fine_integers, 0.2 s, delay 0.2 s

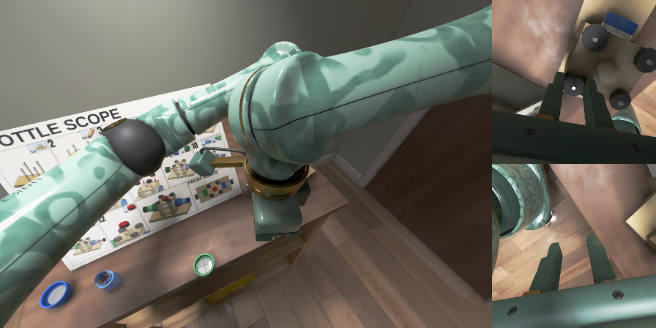R 352 -20 926, 0 0 -100, 99 11 1, 31. L 572 -46 876, 1 0 -100, -63 -78 -1, 24. Base. Head 3 48. Camera 215 4 1221, 67 3 -74, 5 -100 0
35173,-2024,92607,20952,23399,105,3140,57194,-4587,87636,-29549,10507,-85,2372,0,0,0,516,8331

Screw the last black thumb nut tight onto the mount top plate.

35161,-1987,92609,20948,23396,101,3140,57196,-4469,87366,-22213,22192,-101,0,14,5,3,516,8331
